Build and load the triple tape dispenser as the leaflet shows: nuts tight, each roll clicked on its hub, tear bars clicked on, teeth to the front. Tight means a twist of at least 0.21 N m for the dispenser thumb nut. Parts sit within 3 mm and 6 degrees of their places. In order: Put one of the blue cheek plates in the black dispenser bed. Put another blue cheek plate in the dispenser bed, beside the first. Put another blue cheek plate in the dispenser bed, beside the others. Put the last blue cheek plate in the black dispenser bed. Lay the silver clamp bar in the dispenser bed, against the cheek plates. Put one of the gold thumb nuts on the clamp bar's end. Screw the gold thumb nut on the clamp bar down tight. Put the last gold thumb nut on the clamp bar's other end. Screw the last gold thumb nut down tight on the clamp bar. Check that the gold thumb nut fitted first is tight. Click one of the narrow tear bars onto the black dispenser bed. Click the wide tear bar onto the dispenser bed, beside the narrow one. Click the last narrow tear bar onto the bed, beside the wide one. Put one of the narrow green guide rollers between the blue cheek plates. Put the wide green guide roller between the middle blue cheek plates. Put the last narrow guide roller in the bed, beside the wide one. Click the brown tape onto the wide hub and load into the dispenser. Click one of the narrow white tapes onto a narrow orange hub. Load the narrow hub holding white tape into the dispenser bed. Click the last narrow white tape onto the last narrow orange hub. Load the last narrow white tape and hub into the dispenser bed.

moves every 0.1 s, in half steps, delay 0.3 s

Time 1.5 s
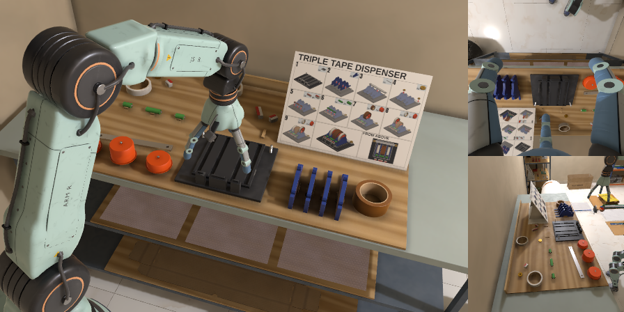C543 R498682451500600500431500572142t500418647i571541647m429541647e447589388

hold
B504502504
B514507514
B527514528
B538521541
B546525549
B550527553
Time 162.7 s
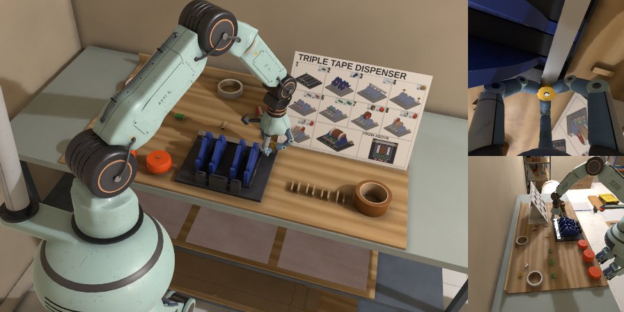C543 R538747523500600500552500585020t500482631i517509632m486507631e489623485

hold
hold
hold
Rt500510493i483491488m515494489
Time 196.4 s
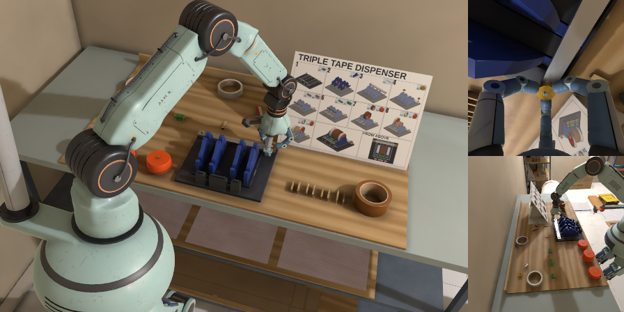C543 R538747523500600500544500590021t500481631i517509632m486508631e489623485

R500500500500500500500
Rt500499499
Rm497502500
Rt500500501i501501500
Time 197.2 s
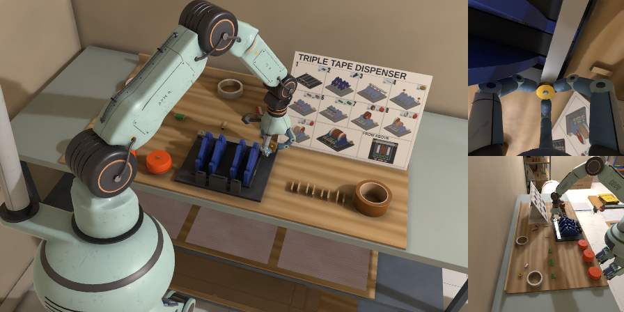C543 R538747523500600500551500586031t500476632i521511632m480512632e489623485

R498500499500394500500i500501500
R498500499500392500500
R498500499500392500500
R500500500500404500500
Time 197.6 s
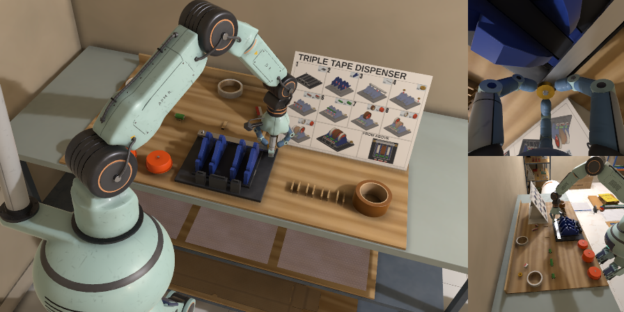C543 R538747523500600500505500600033t500476632i521512633m479512633e489623485

R500500500500448500500
R500500500500482500500
hold
Rt500505500i496497500m505498500
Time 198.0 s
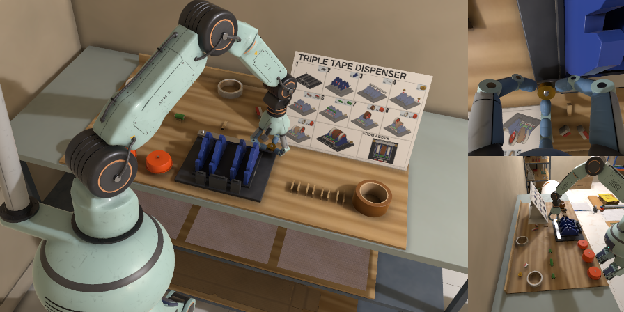C543 R537747523500600500438500578033t500475632i521512633m479512633e489623485

hold
Rm505497500
Rt500503500i500501500m505497500
R500500500501514498500t500498500i501501500m505497500
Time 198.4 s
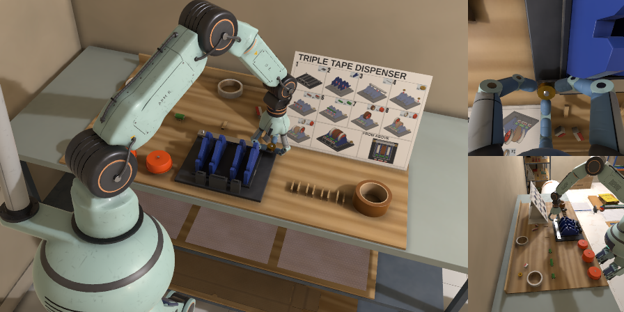C543 R537747523500600500435500576030t500477632i520511633m481511633e489623485

R500500500500556500500t500501498i495497497m504497497
R500500500500592500500t500506496i488493493m509494492
R503500499500606500500t500510494i485491490m513491488
R503500499500608500500t500511494i486492490m514490488
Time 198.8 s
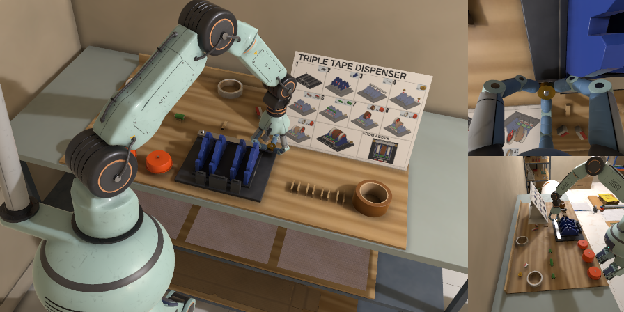C543 R537747523501600501443500582025t500479633i519511633m485510634e489622485

R503500499500610500500t500511493i485491489m514490488
R501498498500598500500t500508496i490494494m509493493
R501498498500554500500t500502499i497499499m502498499
R500498500502518501500t500498500i501501500m498501500
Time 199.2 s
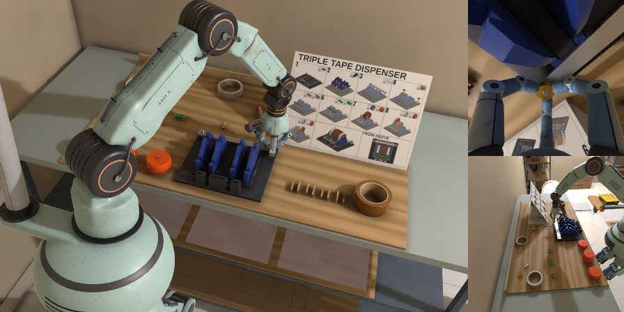C543 R538747524501600500519500598020t500480631i516509631m487510631e489623485

Rt500496500i503502500m497502500
R500500500500500500500t500496500i503502500m497502500
hold
Rt500499500m496501500
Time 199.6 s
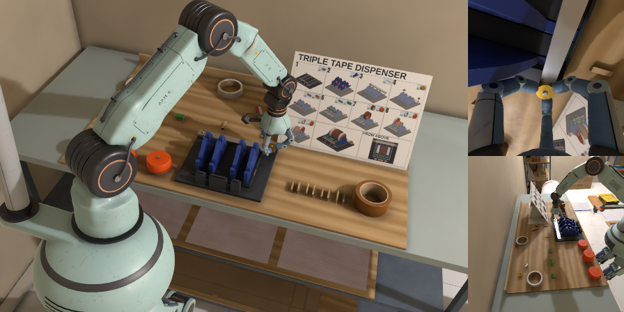C543 R538747524500600500551500586024t500479632i517510632m485511632e489623485

Ri501501500m496501500
R500500500500486500500t500500501i501501501
R500500500500444500500
R500500500500408500500i501500501
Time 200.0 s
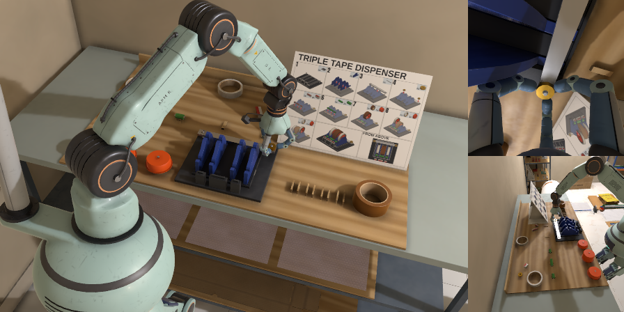C543 R538747524500600500551500586030t500475632i520512632m482512632e489623485

R500500500500394500500m499500500
R498500499500392500500
R498500499500390500500
R498500499500404500500
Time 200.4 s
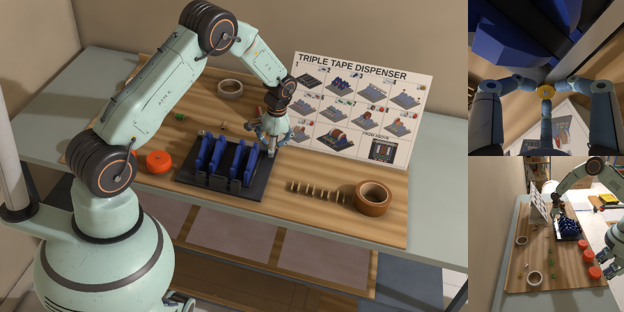C543 R538747523500600500506500600033t500475633i521512633m480513632e489623485

R500500500500448500500
R500500500500484500500
hold
Rt500505500i496497500m504497500
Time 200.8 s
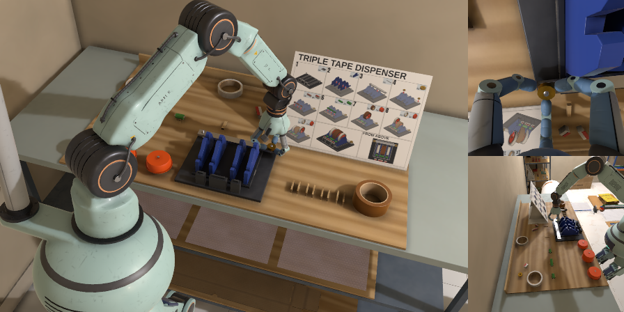C543 R537747523500600500437500578033t500475633i521512633m479513632e489623485

hold
Rt500505500i496498500
Rt500501500i499500500m504497500
R500500500500514500500t500498500m504498501
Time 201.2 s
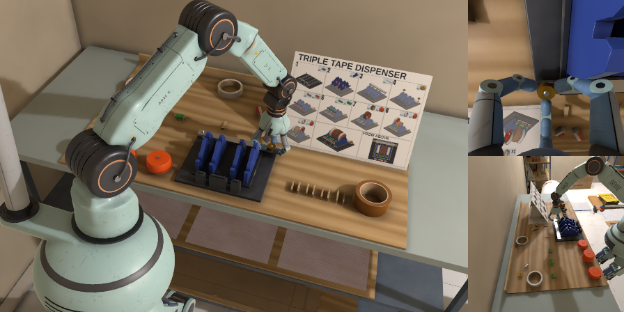C543 R537747523500600500435500576029t500478633i519511633m480512632e489623485

R502500501500554500500t500500499i498499499m501500500
R502500501500592500500t500506496i491495494m506496495
R502500501500608500500t500511494i485492490m512492490
R502500501500610500500t500513492i481491486m516490486
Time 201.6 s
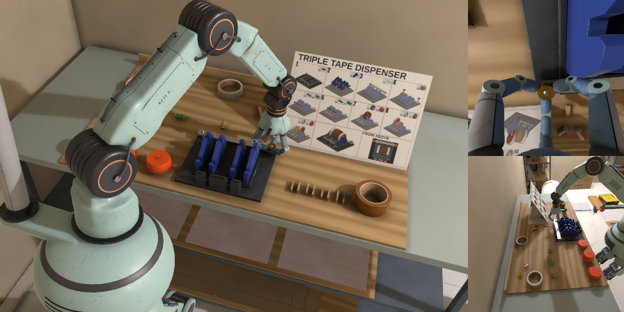C543 R537747523500600500443500582025t500479633i519510633m484510633e489623485

R504498499500608500500i482492487m515490488
R504498499500594500500t500507496i488495493m510493493
R504496501500554500500t500501499i497499499m502498499
Rt500498500i501502500m498501500
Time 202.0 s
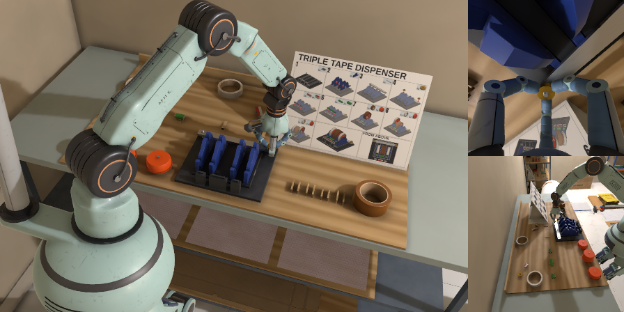C543 R537747523500600500520500598021t500481631i518507632m486510631e489623485

Rt500496500i503503500m496502500
hold
Rt500498500
Ri501501500
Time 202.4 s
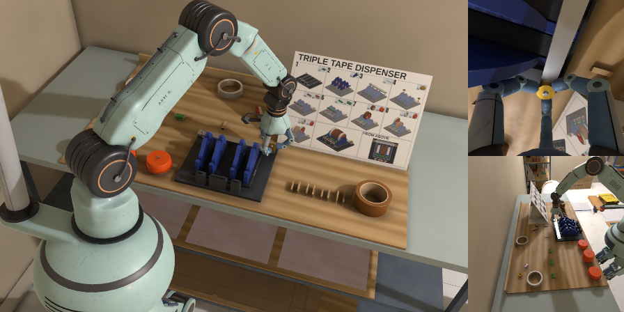C543 R538747523500600500552500586025t500479632i520508633m485510632e489623485

hold
R500500500500486500500i500501500m498501500
R500502500500446500500i500502500
R500502500500408500500t500499501m498501501
R497500501500394500500m498500501
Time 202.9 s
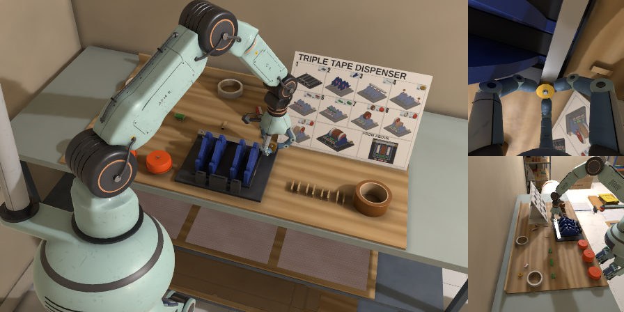C543 R538747523500600500551500586030t500476632i521510632m482512632e489623485

R497500501500392500500
R498500499500392500500
R498500499500404500500
R500500500501446498500
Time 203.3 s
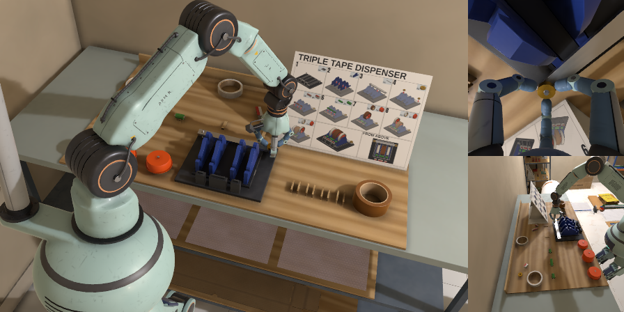C543 R538747523500600500495500600033t500476633i521512632m480513632e489623485

hold
hold
Rt500506500i496498500m504498500
hold
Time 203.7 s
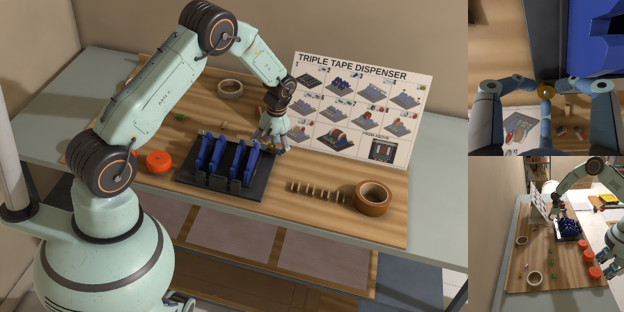C543 R537747523500600500436500577033t500475633i521512632m479512633e489623485

Ri496498500m504497500
Rt500504500i496498500m504497500
R500500500500514500500t500498500i500501500m504497500
R500500500500554500500t500499499i499499499m501500499
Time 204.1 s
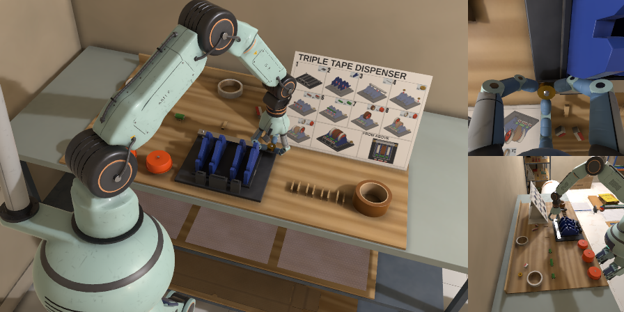C543 R537747523501600501435500576027t500479633i519511632m481511633e489623485

R500500500500592500500t500505496i492495495m507496495
R500500500499606502500t500511493i485492490m513493490
R502500501500608500500t500514491i481491487m516490487
R502500501500608500500t500513492m515490488
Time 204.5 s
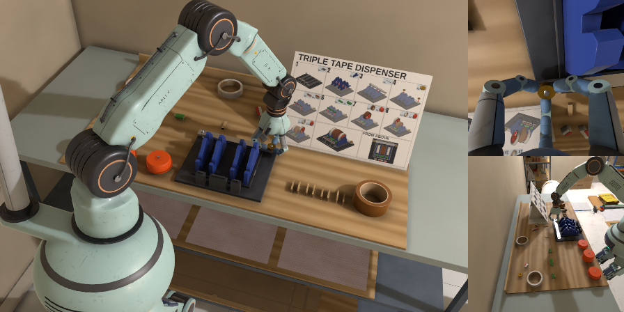C543 R537747523501600500451500587025t500479633i519511633m484509633e489622485

R502498501502596501500t500508495i488495493m510493493
R502498501500554500500t500502499i497499499m502498499
Rt500498500i502501500m499501500
R502498501500502500500t500496500i503503500m497502500
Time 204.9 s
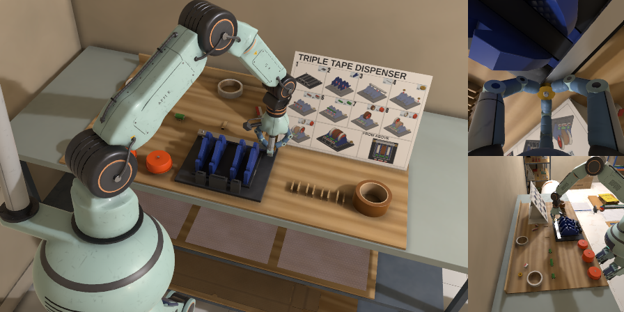C543 R537747523500600499529500596021t500481632i517508632m485509631e489623485

Rt500496500i503503500m497502500
hold
Rt500499500m497502500
Ri500501500m497501500
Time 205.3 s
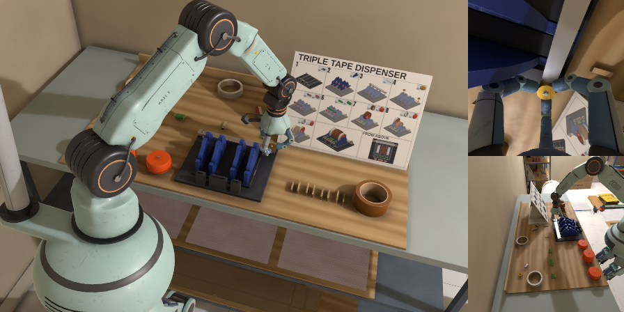C543 R538747523500600499551500586026t500478632i520508632m484510632e489623485

R500500500500486500500i500501500
R500500500500446500500i500501500
R499500502500408500500
R499500502500394500500i500501500
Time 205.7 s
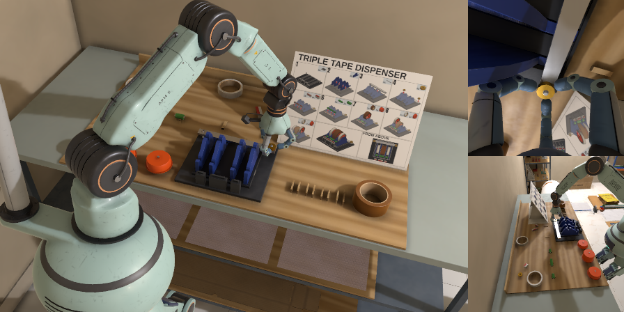C543 R538747523500600500550500587032t500476632i521511632m480512632e489623485

R498500499500390500500
R498500499500392500500
R500500500500406500500
R500500500500444500500
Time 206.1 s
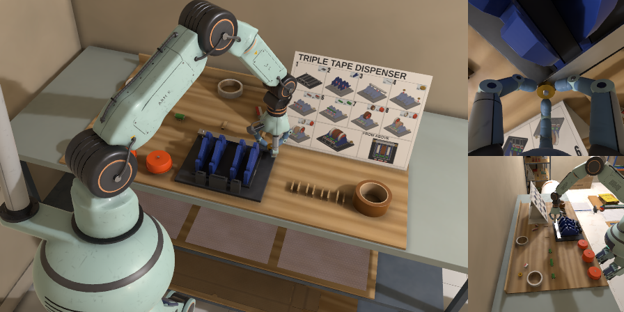C543 R537747523500600500485500599033t500476632i521512632m479512632e489623485

R500500500
hold
Rt500505500i496498500m504498500
hold
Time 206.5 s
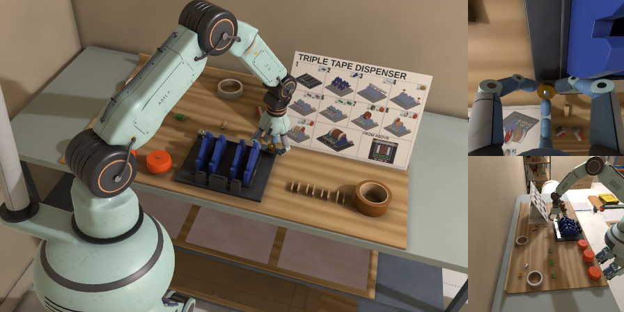C543 R537747523500600500435500576033t500476632i521512632m479512632e489623485

Ri496498500
Rt500503500i496497500m504498500
R500500500500514500500t500498500i500499500m504498500
R502500501500554500500t500501498i496497497m503498498
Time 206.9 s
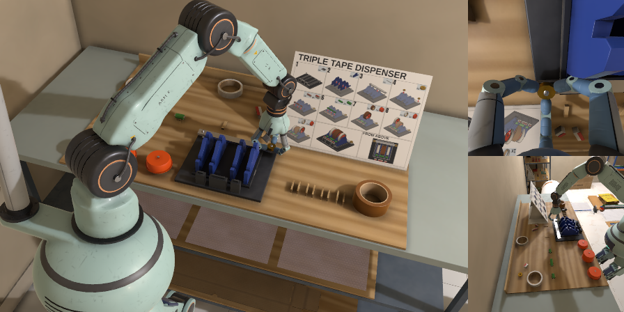C543 R537747523500600500435500576026t500480632i518511633m482511632e489623485

R502500501500592500500t500507495i489494492m509494493
R502500501500606500500t500512492i482492487m514491488
R502500501500610500500t500512493m514491489
R502498501500610500500i483492488
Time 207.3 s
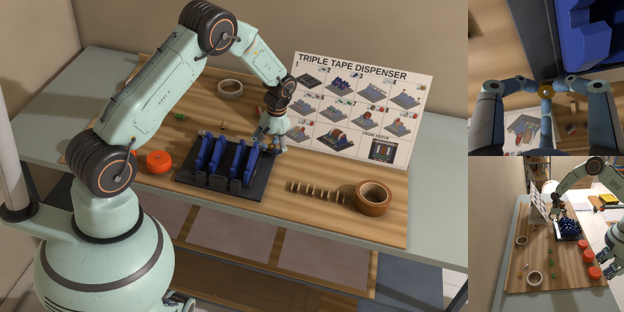C543 R537747523500600500458500591024t500480632i518509633m485510632e489623485

R502498501500596500500
R502498501500554500500
hold
hold
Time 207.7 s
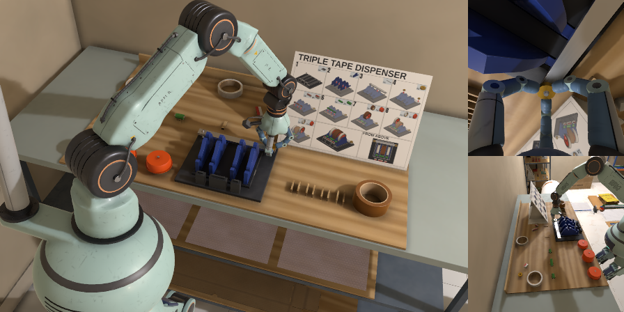C543 R538747523500600499538501593022t500480631i517509632m485509631e489623485

R501498503502454501500
R501498503502408501500
R501500503502390501500
R499500502500390500500
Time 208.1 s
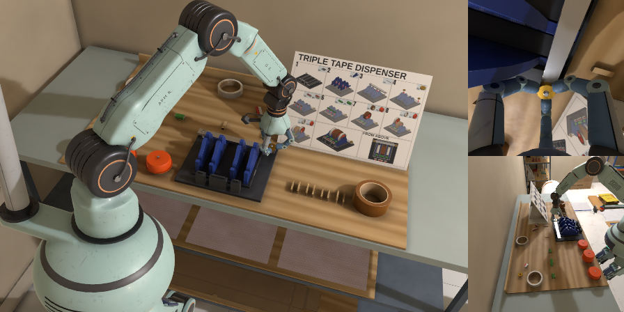C543 R538747523500600499548501588022t500480631i517509632m485509631e489623485

R499500502501388498500
R500500500500396500500
R500500500500436500500
R500500500500478500500t500509495i487493492m511493492
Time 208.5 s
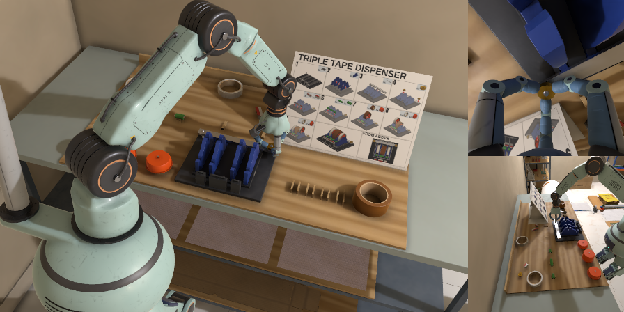C543 R537747523501600500470501595022t500481631i517509632m485509631e489623485

Rt500503499i495497498m504497498
Rt500499500i501500500m499500500
Rt500496500i503501500m497502500
Rt500496500i503502500m497502500
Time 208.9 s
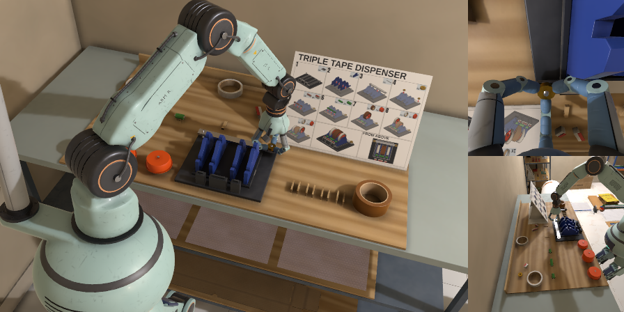C543 R537747523501600500436501576022t500481632i517509632m484509631e489623485

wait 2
Rt500499500i501501500m498501500
R500500500500506500500m498501501
R502500501500544500500
R502500501500586500500t500499501m499501501
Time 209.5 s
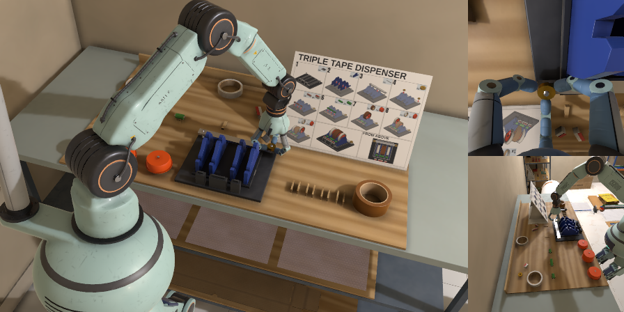C543 R537747523501600500436501577030t500477632i520511632m481511632e489623485

R502500501502606501500
R500500500502610501500
R500500500500608500500
R500500500500600500500
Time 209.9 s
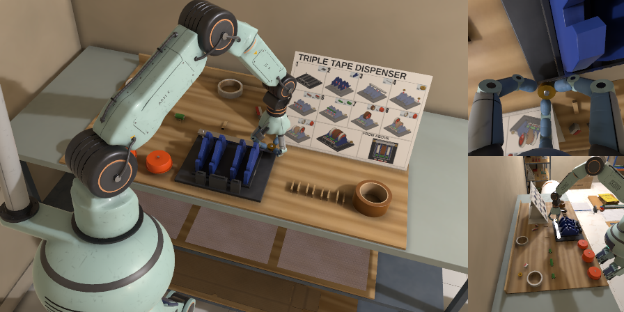C543 R537747523501600500464501593032t500476632i521512632m480512632e489623485

R500500500500564500500
hold
hold
hold
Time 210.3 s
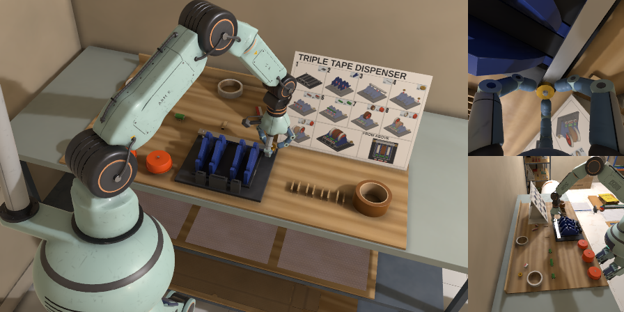C543 R538747524501600500542500591033t500475633i521512632m479512633e489623485

Rt500506500i496498500m504497500
hold
Ri496498500m504497500
Rt500499500i496498500m505498500
Ri501500500m505498500
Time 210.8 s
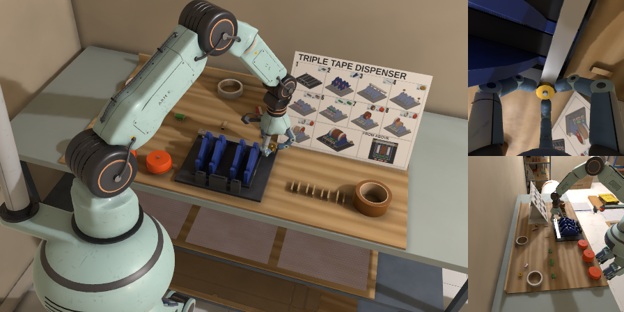C543 R538747524501600500551500586031t500476633i520512632m480512633e489623485

Rt500500499i499499499m501500499
Rt500506496i493496495m506497495
Rt500511494i487493491m511494491
R500500500500476500500i487493492m511493492
R500498500500432500500i488492493
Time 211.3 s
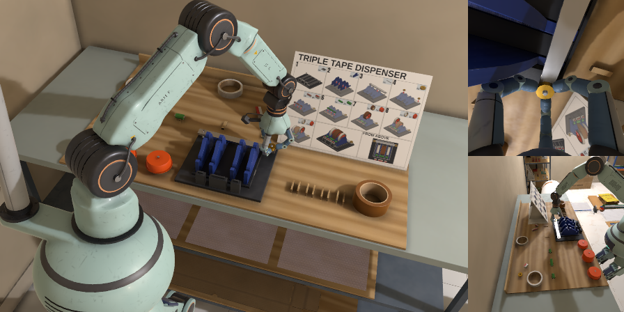C543 R538747524501600500551500586025t500478633i518510633m485509633e489623485

R500498500500402500500i489492493
R500498500500394500500t500510495i489491492m512493492
R501498498500390500500t500511494i487490490m513492491
R501500498500390500500t500512493i485489489m515491489
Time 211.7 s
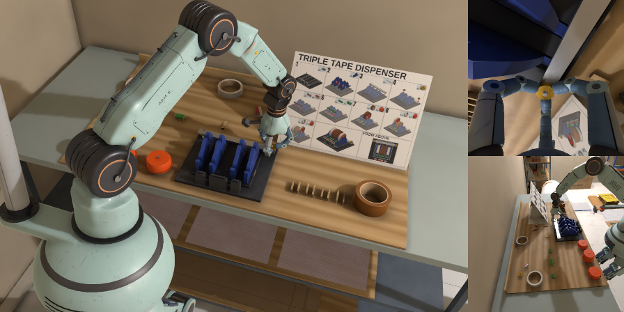C543 R538747524501600500529500596021t500480632i515510632m486508631e489623485

R501500498500416500500t500512493i485488488
R503498499500460500500
R503498499500490500500t500506497i492494495m508495495
Rt500499500i499500500m500499500
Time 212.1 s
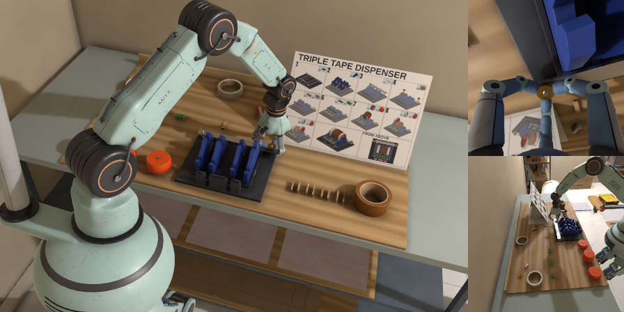C543 R537747523501600500450500587020t500481632i515510632m486509631e489623485

Rt500498500i502501500m498501500
Rt500496500i503502500m497502500
Rt500496500i503501499m497501499
Rt500497500
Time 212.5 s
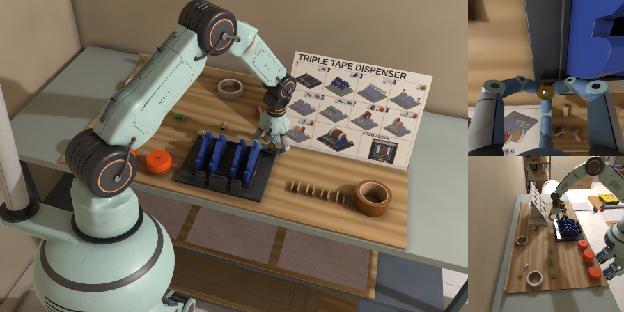C543 R537747523500600500435500576022t500480632i516511632m486509632e489623485

Rt500499500
hold
R500500500500524500500
R500502500500568500500
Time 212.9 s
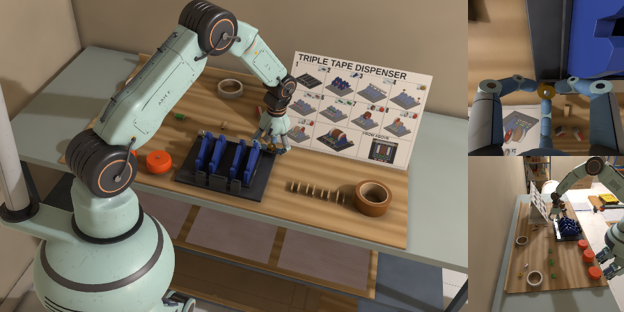C543 R537747523500600500435500576030t500476632i519513632m482511632e489623485

R500502500500598500500i501500501m498501501
R500500500500606500500m497502501
R502498501500608500500
R502500501500610500500i501500500
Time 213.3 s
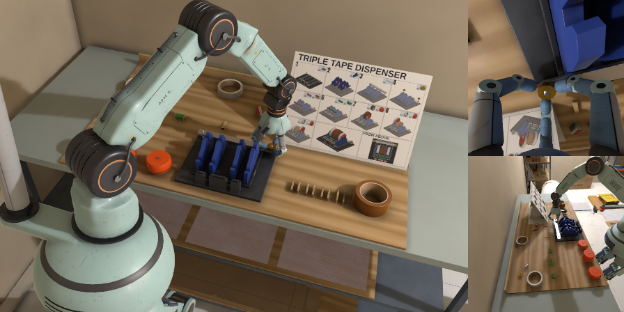C543 R537747523501600500465500594030t500476632i520512632m482511631e489623485

R500500500500586500500i501500500
R500500500500540500500
hold
hold
